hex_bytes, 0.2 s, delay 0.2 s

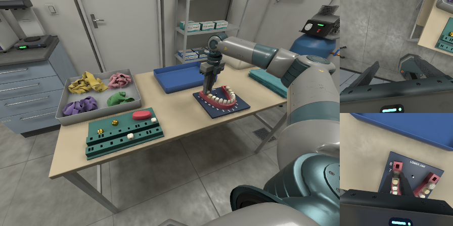R 215 453 657, 1 100 0, 85 0 52, 25. L -552 257 65, 0 100 0, 68 0 73, 128. Base. Head -28 44. Camera 522, 0 69 72, 100 0 0

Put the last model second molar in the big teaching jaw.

80B806830800800800FFF800800800800800800000800800800800800
